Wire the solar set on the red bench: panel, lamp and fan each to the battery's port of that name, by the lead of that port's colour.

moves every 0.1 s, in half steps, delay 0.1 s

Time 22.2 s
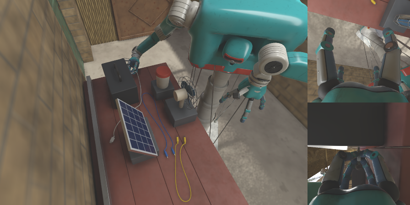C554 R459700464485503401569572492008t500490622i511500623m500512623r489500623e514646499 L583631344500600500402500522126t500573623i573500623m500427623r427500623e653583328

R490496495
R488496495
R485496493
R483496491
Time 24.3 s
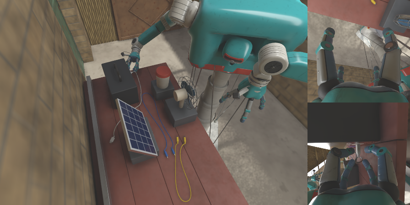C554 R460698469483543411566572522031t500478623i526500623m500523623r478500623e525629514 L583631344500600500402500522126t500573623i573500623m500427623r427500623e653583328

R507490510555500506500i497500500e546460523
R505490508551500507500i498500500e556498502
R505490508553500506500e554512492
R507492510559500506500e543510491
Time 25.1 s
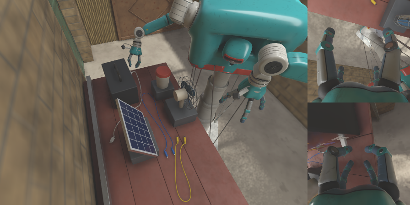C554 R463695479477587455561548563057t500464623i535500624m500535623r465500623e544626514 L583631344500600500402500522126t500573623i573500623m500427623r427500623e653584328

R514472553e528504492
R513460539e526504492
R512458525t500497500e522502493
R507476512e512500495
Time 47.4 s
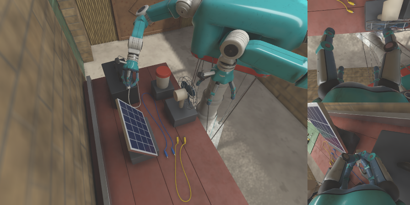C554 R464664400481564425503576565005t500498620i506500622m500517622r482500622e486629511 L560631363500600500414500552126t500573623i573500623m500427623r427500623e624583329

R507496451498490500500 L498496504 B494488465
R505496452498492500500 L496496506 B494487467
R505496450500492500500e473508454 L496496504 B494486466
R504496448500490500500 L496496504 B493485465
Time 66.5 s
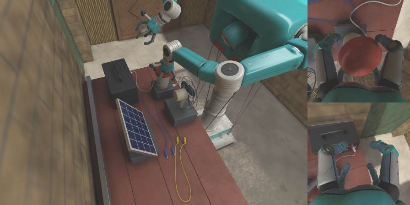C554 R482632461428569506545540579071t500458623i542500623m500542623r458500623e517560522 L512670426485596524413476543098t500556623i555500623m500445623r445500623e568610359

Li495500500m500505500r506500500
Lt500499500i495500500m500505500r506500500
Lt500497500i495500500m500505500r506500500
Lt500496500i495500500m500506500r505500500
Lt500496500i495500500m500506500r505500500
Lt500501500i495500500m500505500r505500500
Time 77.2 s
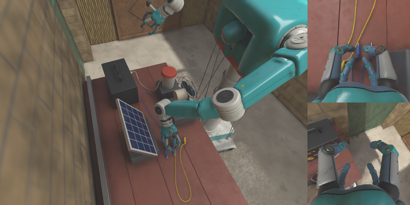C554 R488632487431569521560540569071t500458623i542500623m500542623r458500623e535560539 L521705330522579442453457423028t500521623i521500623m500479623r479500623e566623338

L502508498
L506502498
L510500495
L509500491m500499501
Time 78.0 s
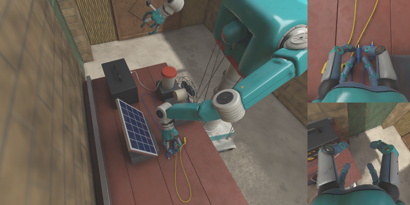C554 R489632487431569521560540569071t500458623i542500623m500542623r458500623e535560539 L523707328522579443453457423022t500518622i518500622m500482622r482500622e567624337

Lt500503502i504500502m500496502r496500502
L500498502m500494504r494500504
Lt500506505i513500507m500493503r493500503
Lt500499502m500496502r495500502
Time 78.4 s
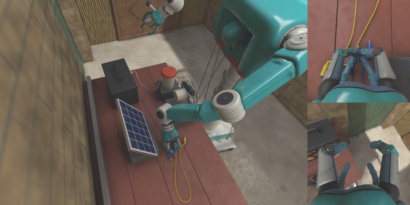C554 R489632487431569521560540569071t500458623i542500623m500542623r458500623e535560539 L523707327522579442453457423019t500516622i514500621m500484622r484500622e567624337

L502500500t500495500m500497501
Lt500495500r497500501
Lt500495500
Lt500495500
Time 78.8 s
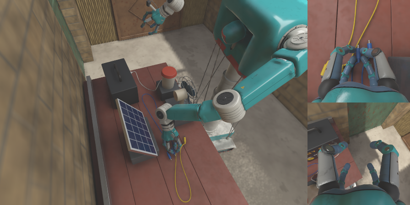C554 R489632487431569521560540569071t500458623i542500623m500542623r458500623e535560539 L523707327522579442453457423015t500512623i517500623m500483622r484500622e567624337

Lt500495500
Lt500495500
Lt500495500
Lt500497500m500499501r498500501
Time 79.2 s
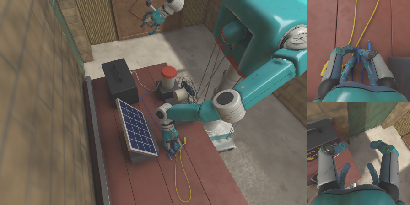C554 R489632487431569521560540569071t500458623i542500623m500542623r458500623e535560539 L523707327522579442453457423010t500506624i517500623m500483622r484500622e567624337

Lt500494496i491500496m500508497r507500497
Lt500494496
L502502500t500494496i492500497r507500498
Li496500499m500508497r506500498
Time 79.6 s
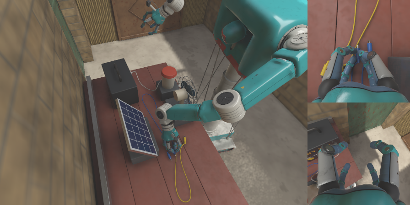C554 R489632487431569521560540569071t500458623i542500623m500542623r458500623e535560539 L523708327522579442453457423006t500504622i511500620m500484622r486500621e567624337

Lt500494497i496500499m500509497r507500498
Lt500493496i495500497m500510495r508500496
Li494500497m500512495r509500496
Lt500492495i493500496m500513494r511500495
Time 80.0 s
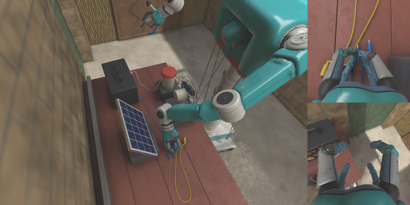C554 R489632487431569521560540569071t500458623i542500623m500542623r458500623e535560539 L523708327522579442453457423005t500503622i509500620m500485622r487500621e567624337

Lt500491494i492500496m500514493r512500494
Lt500490494i491500495m500515492r512500493
Lt500489493i490500494m500517491r513500492
L502492500i489500494m500518490r514500492
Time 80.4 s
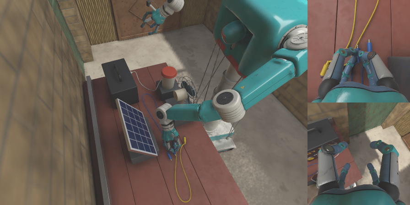C554 R489632487431569521560540569071t500458623i542500623m500542623r458500623e535560539 L523708327522579442453457423004t500503622i508500619m500485622r488500621e567624337

L502480500t500488492i488500493m500519489r515500491
L502460500t500488492i487500492m500520488r516500490
L500446502t500488492i486500492m500521488r517500490
L500442500i485500491m500522487r518500489
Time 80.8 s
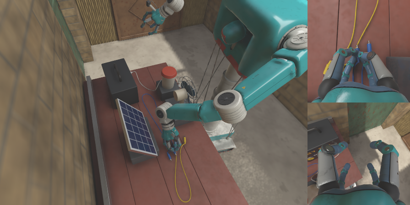C554 R489632487431569521560540569071t500458623i542500623m500542623r458500623e535560539 L523702327522579442453457423002t500501621i508500619m500485622r488500621e567619333

L500448500t500487491i484500490m500523486r519500488
L502466500t500487490i483500489m500524485r520500486
Lt500486489i482500488m500525484r521500485
Lt500485489i482500487m500526483r522500484
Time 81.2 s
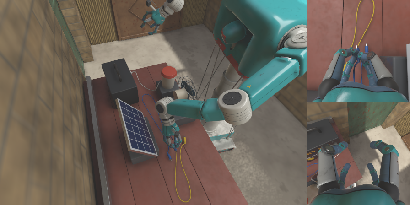C554 R489632487431569521560540569071t500458623i542500623m500542623r458500623e535560539 L523694327522579443453457423001t500500620i508500619m500485622r488500621e567615330

Lt500485488i481500486m500527482r523500483
R504498498t500504500i496500500m500496500r504500500 L502494500t500485488i480500485m500528481r524500482
R517500479493500492500t500505500i495500500m500495500r505500500 L502476498504506502500t500485488i479500485m500528480r525500482
R533500454487500485500t500505500i495500500m500495500r505500500 L504456494510516505500
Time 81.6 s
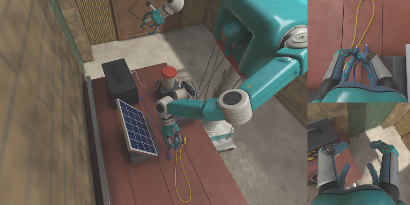C554 R489632486431569520561540568068t500460623i541500623m500541623r459500623e535560539 L523693327522579443452457423000t500499620i508500619m500485622r489500621e568614328

R549502424482502477500t500505500i495500500m500495500r505500500 L511448487523532510500
R559504402480504469500t500505500i495500500m500495500r505500500e480500441 L519452485533546514500t500484487i478500483m500530478r526500480
R561506392478506467500t500506500i495500500m500494500r506500500e477502433 L527460486537554516500t500482485i476500480m500532475r528500477
R559504390478506469500t500506500i494500500m500494500r506500500e479508433 L532470492537556516500t500482484i475500479m500533474r529500476
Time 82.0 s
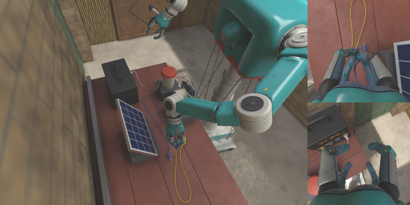C554 R500634468446583511569537562056t500466623i535500623m500535624r465500623e531560528 L525684325501589455436466431000t500498619i507500619m500485622r489500621e582602311

R559502388476506470500t500506500i494500500m500494500r506500500e481512429 L536472498537558518500t500482484i474500479m500534473r529500475
R558500386478504471500t500506500i494500500m500494500r506500500 L540478501537556520500i474500477m500535471r530500474
R556498384478502473500t500506500i494500500m500494500r506500500 L542482505537556520500t500481483i473500477m500536470r530500473
R556500384478502475500t500506500i494500500m500494500r506500500 L545486509535554520500i472500476m500537469
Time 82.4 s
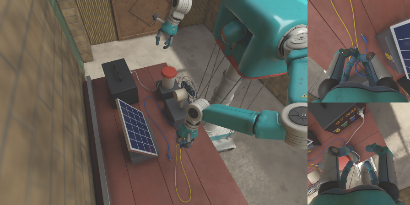C554 R513635443466594498579530553042t500473623i529500623m500528624r472500623e527564512 L532679325475596487415472455000t500497618i507500618m500485622r491500620e603594298

R554500384478500477500t500506500i494500500m500494500r506500500 L543488513531550520500t500481483i471500475m500538467r530500472
R554498386479498479500t500506500i494500500m500494500r506500500 L541490515529544520500t500481482i471500474m500538466r530500471
R556496386479496481500t500506500i494500500m500494500r506500500 L539492517525538518500t500485487i476500481m500533474r525500479
R555496390479496483500t500506500i494500500m500494500r506500500e507522429 L537494518521532517500t500486488i476500482m500530476r524500480
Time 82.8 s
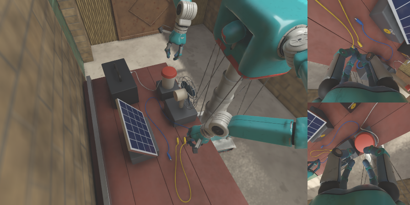C554 R525636418483597483584524549028t500480623i522500624m500522624r478500624e527570495 L541677329462591520408466480000t500496618i507500618m500490621r492500619e618588295

R557498390479494481500t500506500i494500500m500494500r506500500 L536496522517528515500t500483485i473500478m500531474r527500476
R498498506500500500500t500506500i494500500m500494500r506500500 L500498500500498500500t500507506i505500505m500499503r497500504
Rt500506500i494500500m500494500r506500500 Li503500505m500500503r498500504
R484494533t500506499i494500499m500493499r506500499 Lt500506505i502500504m500502502r499500503
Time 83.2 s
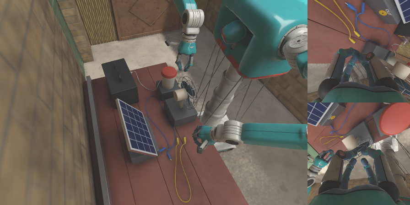C554 R530636408488597477584522549014t500488624i516500624m500515624r485500624e527571492 L544677330460587529408462486000t500497620i509500621m500488623r490500622e620588295

Rt500506499i494500499m500493499r506500499 Lt500504502i497500501m500506499r504500500
R504496496502500502500t500505500i494500500m500494500r506500500 Li494500500m500507499r506500500
Rt500504500i495500500m500495500r505500500 Li493500499m500507499r506500499
Rt500504500i495500500m500495500r506500500 L500498500i492500499m500507499r507500499
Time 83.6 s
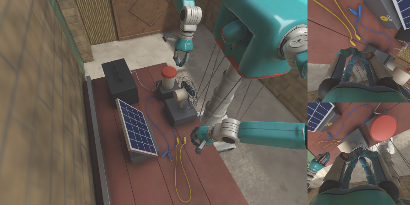C554 R530636408487597478584522549002t500494623i510500624m500509624r490500624e527571491 L544677330460587528408463486000t500501622i510500625m500491624r490500625e620588295

Ri493500499m500494499r507500499 L503512488500502506500t500492496i484500491m500515491r516500491
Rt500506497i491500495m500491495r510500495 L504530478503504516500t500481486i469500475m500530476r531500476
Rt500517489i476500484m500477484r524500483 L501540480504502530500t500474477i460500459m500539460r540500460
Rt500527479i464500468m500465468r537500467 L495538488506500536500t500473475i460500457m500540458r540500458
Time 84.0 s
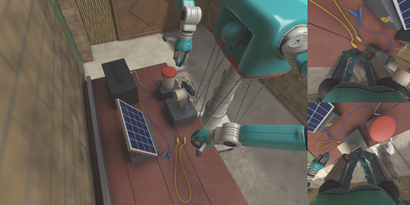C554 R529636409487597478584522549000t500495624i508500624m500506624r492500625e527571492 L544682328454583530411456487000t500500622i507500624m500493624r493500624e621591294

Rt500531473i460500458m500460458r541500457 L495522492504500524500i461500458
Lt500475477i461500459r539500459e498504500
Ri461500459 L498496500500500504500e488490501
Rm500462459 L487498509501494518500t500482483i467500469m500533468r533500469e478492501
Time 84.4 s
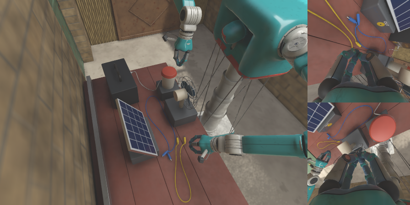C554 R529636409487597478584522549000t500496623i506500623m500504623r494500624e527571492 L542686326442575532419444485000t500499621i507500624m500493624r493500623e622594294

L471502516504484536500t500500495i487500488m500514488r513500488e470510504
L457494519505474544500t500516501i507500498m500493498r493500498
L449486514501462542500t500519503i512500500m500488500r488500500
L448488502496450532500
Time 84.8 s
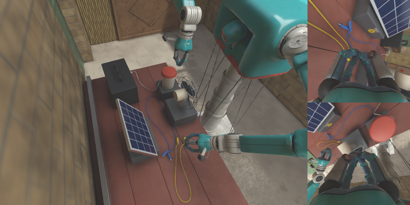C554 R529636409487597478584522549000t500496623i506500623m500504623r494500624e527571492 L534686329421557523438426473000t500505619i510500622m500492621r490500622e614599296

L447490490494440524500
L452498477491434511500
L462508471492434497500
L468518470491436485500e428528533
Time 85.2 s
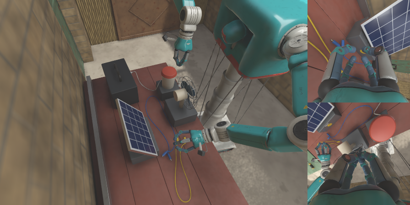C554 R529636409487597478584522549000t500496623i506500623m500504623r494500624e527571492 L523685325413546483465417456024t500519623i519500623m500482623r481500623e603608301

L474526472492440474500e422522539
L481528479494444464500
L483528487495446458500
L488524497499450454500
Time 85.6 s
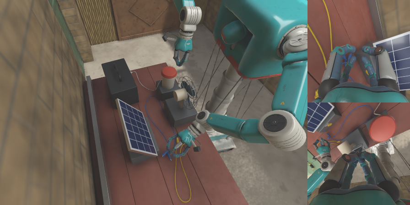C554 R529636409487597478584522549000t500496623i506500623m500504623r494500624e527571492 L519692319440560447469421447024t500519623i519500623m500481623r481500623e586612310

L490518507503454450500
L493508517504458448500
L494498528506460445500
L496488532509466451500
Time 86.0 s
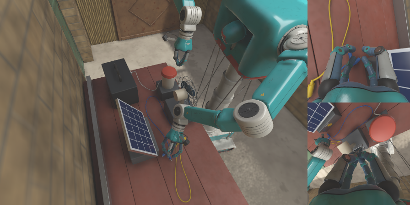C554 R529636409487597478584522549000t500496623i506500623m500504623r494500624e527571492 L517696320486575435461435434024t500519623i519500623m500481623r481500623e572615324

L500484530509474461500
L503486520506486478500
L503492508503494492500
hold
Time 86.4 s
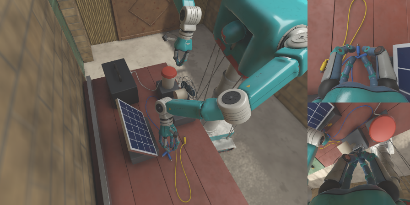C554 R529636409487597478584522549000t500496623i506500623m500504623r494500624e527571492 L518694326515578439458449425024t500519623i519500623m500481623r481500623e567616331

hold
hold
hold
L504508494495498512500
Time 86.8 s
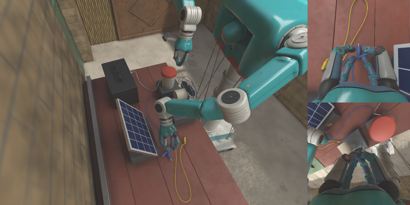C554 R529636409487597478584522549000t500496623i506500623m500504623r494500624e527571492 L518694326515578440459450424024t500519623i519500623m500481623r481500623e567616331

L505522488490494525500
L509534483490492525500
L507538483491494521500
L503536486495498512500
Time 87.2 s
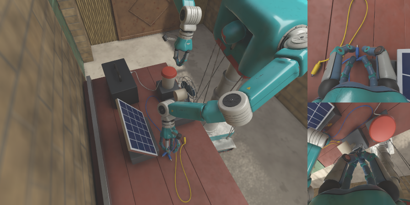C554 R529636409487597478584522549000t500496623i506500623m500504623r494500624e527571492 L519700323506576435470439426024t500519623i519500623m500481623r481500623e569620330

L503530490
L501518492
L502508498
L502504500
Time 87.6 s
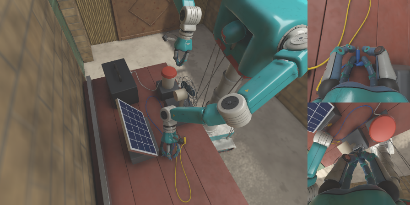C554 R529636409487597478584522549000t500496623i506500623m500504623r494500624e527571492 L519706321504575434473437427023t500519623i519500623m500482623r481500623e570623332

L502504498m500498501
Lm500497501
Lt500495500i495500500m500503501r504500500
hold
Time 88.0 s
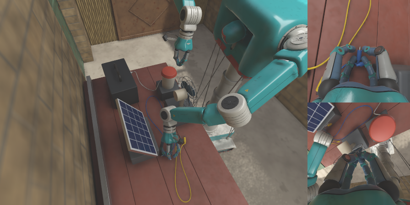C554 R530636409487597478584522549000t500496623i506500623m500504623r494500624e527571492 L519706321504575434473437427022t500519623i519500623m500484622r481500623e570623332

Lt500495500i495500500m500503501r504500500
L502502498t500495500i494500500m500504501r500500501
Lt500495500i494500500m500504500r499500500
Lt500495500i494500500m500505500
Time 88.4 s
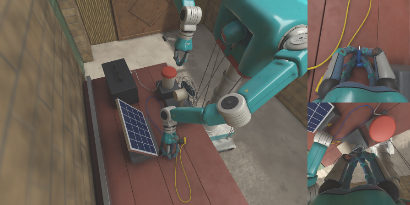C554 R530636409487597478584522549000t500496623i506500623m500504623r494500624e527571492 L519707321504575434473437427012t500513623i513500624m500487624r484500623e570623332

Lt500495500i494500500m500506500
Lt500495500i494500499m500506499
Lt500495500i494500499m500507499
Lt500494499i492500501m500509500
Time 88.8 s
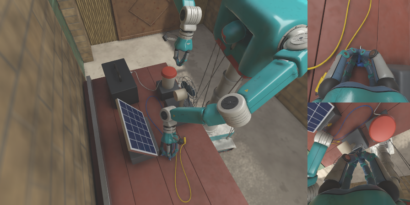C554 R529636409487597478584522549000t500496623i506500623m500504623r494500624e527571492 L519707321504575434473437427004t500508624i508500624m500490625r483500623e570623332

Lt500493499i492500501m500509501
L502502498t500492499i491500499m500511499
Lt500491495i484500492m500516492r509500496
Lt500489493i481500491m500520491r512500495
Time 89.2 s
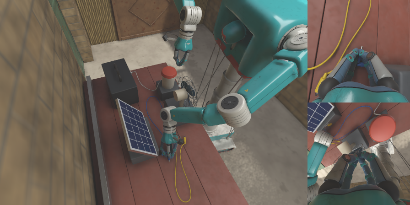C554 R530636409487597478584522549000t500496623i506500623m500504623r494500624e527571492 L518707321503575434473437427000t500505626i507500628m500493628r483500623e570623332

Lt500488492i479500490m500521490r514500494
L504502500t500488493i478500489m500522489r515500494
Lt500488493i476500488m500523488r516500493
Lt500487492i475500487m500524487r517500492
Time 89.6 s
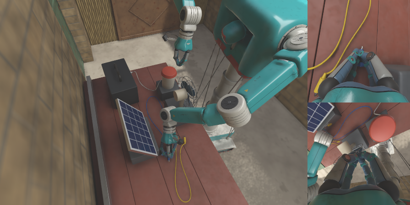C554 R529636409487597478584522549000t500496623i506500623m500504623r494500624e527571492 L518707321503575434473437427000t500504624i506500628m500494628r483500624e570623332

Lt500486491i474500485m500525485r518500490
Lt500485491i472500485m500527485r519500490
L504496500t500484490i471500483m500528483r521500488
L504488500t500484490i470500482m500530482r522500488
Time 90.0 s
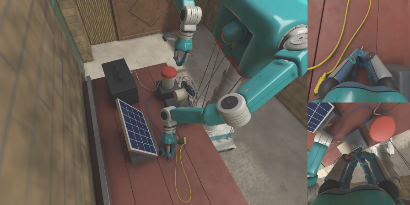C554 R529636409487597478584522549000t500496623i506500623m500504623r494500624e527571492 L518707321503575434473437427000t500504624i506500628m500495628r484500624e570623332

L504470500t500483489i468500480m500531481r523500487
L502450500t500482488i467500479m500531480r523500486
L502440500t500481488i465500478m500532479r525500485
L502442500t500480486i464500476m500534477r526500483
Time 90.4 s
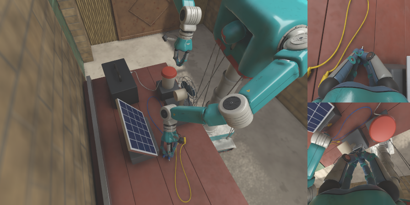C554 R529636409487597478584522549000t500496623i506500623m500504623r494500624e527571492 L519700321504575434472437427000t500504624i506500628m500496627r484500623e570618327

L502458500i463500475m500535476r527500483
L502478500t500479485i462500474m500536475r528500482
Lt500478484i461500472m500537473r529500481
Lt500477483i460500470m500538471r530500479
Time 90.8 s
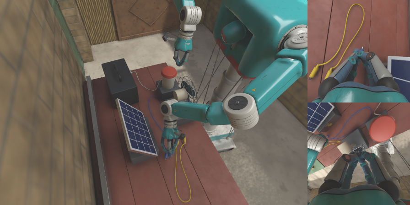C554 R529636409487597478584522549000t500496623i506500623m500504623r494500624e527571492 L519693321504575434472437427000t500504624i506500628m500496627r484500623e571615325

Li459500469m500539470r531500478
Lt500476482i458500467m500540469r532500477
Lt500475481i457500466m500541467r533500476
L502496500t500475480i456500464m500542466r533500475
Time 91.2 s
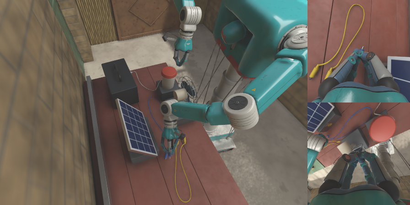C554 R529636409487597478584522549000t500496623i506500623m500504623r494500624e527571492 L519693321504575434472437427000t500503624i506500628m500496627r484500623e571615325

L501498486502508494500t500474480i455500463m500543464r534500474e500490496
L504500470501518488500t500473479i454500461m500544463r535500473
L502502466501522488500t500473478i453500459m500545461r536500471
L500504470503520488500t500472477i452500458m500545459r537500470
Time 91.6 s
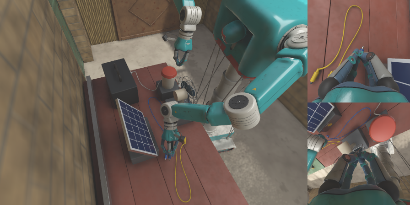C554 R529636409487597478584522549000t500496623i506500623m500504623r494500624e527571492 L519694316503575434463440430000t500503624i506500628m500496627r484500623e572613323

L498504472503518488500t500472476i452500456m500546457r537500469
L500506474503518488500t500471475i451500454m500547455r538500467
L498510474503520488500i450500452m500548453r539500466
L496512472501520490500t500471474i450500451m500549452r539500465
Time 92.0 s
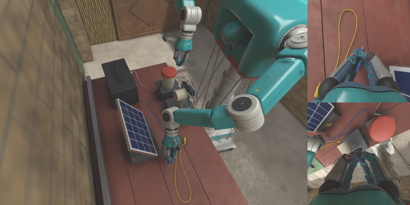C554 R529636409487597478584522549000t500496623i506500623m500504623r494500624e527571492 L518696310500577436448446434000t500503623i506500628m500496627r484500623e573613322

L496512472501518490500t500470473i449500449m500550450r540500464
L494512472501518488500
L492514474503520488500
L492516474503522486500
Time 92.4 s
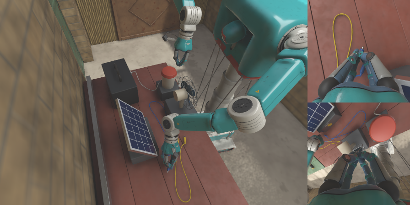C554 R529636409487597478584522549000t500496623i506500623m500504623r494500624e527571492 L517700304498578437434452442000t500502623i505500628m500496627r484500623e574614322

L495518482501516490500
L500520494
L502516500500502500500
L502510500
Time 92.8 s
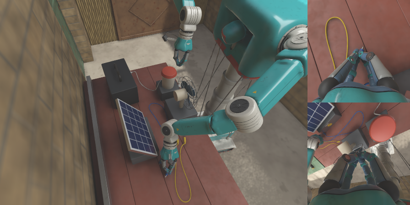C554 R529636409487597478584522549000t500496623i506500623m500504623r494500624e527571492 L516705301497578438426457448000t500502623i505500628m500496627r484500623e573618324

L500506500
Li451500452m500548452
Lt500478480i457500462m500541464r534500472
Lt500498494i478500482m500520483r516500489
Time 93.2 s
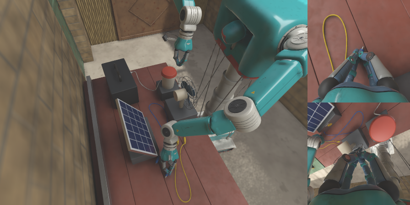C554 R529636409487597478584522549000t500496623i506500623m500504623r494500624e527571492 L516706301497578438426456448000t500502623i505500628m500496627r485500623e573619325

Lt500518501i504500494m500495494r497500499
Lt500516500i520500498m500479498r492500500
Lt500517502i518500498m500481498r492500500
Li514500500m500485500r493500501
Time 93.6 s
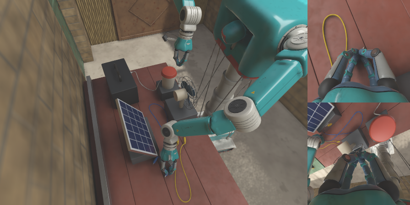C554 R529636409487597478584522549000t500496623i506500623m500504623r494500624e527571492 L516706301497578438426456448015t500516623i513500624m500488623r481500623e573619325

Lr497500500
Li502500499
Lr501500500
hold
